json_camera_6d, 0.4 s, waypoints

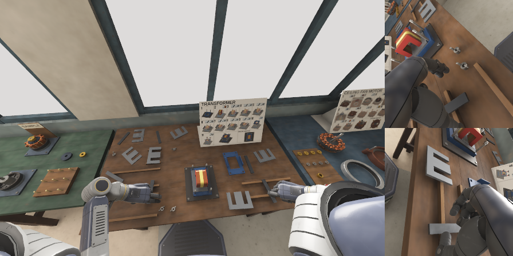R 406 335 614, 1 58 81, -94 -27 21, 17, tips 17 24 106, 17 69 108, 7 44 75, -10 40 66, -21 39 60. L -217 340 609, 0 56 83, -100 1 -1, 96, tips 15 12 123, 23 -106 124, 6 -106 125, -10 -40 66, -21 -39 60. Base. Camera 1539, 0 -65 -76
{"right": {"position": [0.406, 0.335, 0.614], "rotation": [-0.339, 0.765, -0.547, -0.941, -0.269, 0.208], "gripper": 0.017, "thumb": [0.017, 0.024, 0.106], "index": [0.017, 0.069, 0.108], "middle": [0.007, 0.044, 0.075], "ring": [-0.010, 0.040, 0.066], "little": [-0.021, 0.039, 0.060]}, "left": {"position": [-0.217, 0.340, 0.609], "rotation": [0.016, 0.829, -0.558, -1.000, 0.014, -0.008], "gripper": 0.096, "thumb": [0.015, 0.012, 0.123], "index": [0.023, -0.106, 0.124], "middle": [0.006, -0.106, 0.125], "ring": [-0.010, -0.040, 0.066], "little": [-0.021, -0.039, 0.060]}, "base": [0.000, 0.000, 0.000]}

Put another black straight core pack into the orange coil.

{"right": {"position": [0.407, 0.340, 0.610], "rotation": [0.146, 0.822, -0.550, -0.989, 0.112, -0.094], "gripper": 0.017, "thumb": [0.017, 0.024, 0.106], "index": [0.017, 0.069, 0.107], "middle": [0.007, 0.044, 0.075], "ring": [-0.010, 0.040, 0.066], "little": [-0.021, 0.039, 0.060]}, "left": {"position": [-0.217, 0.340, 0.609], "rotation": [0.016, 0.829, -0.558, -1.000, 0.014, -0.008], "gripper": 0.096, "thumb": [0.015, 0.012, 0.123], "index": [0.023, -0.105, 0.125], "middle": [0.007, -0.106, 0.125], "ring": [-0.010, -0.040, 0.066], "little": [-0.021, -0.039, 0.060]}, "base": [0.000, 0.000, 0.000]}
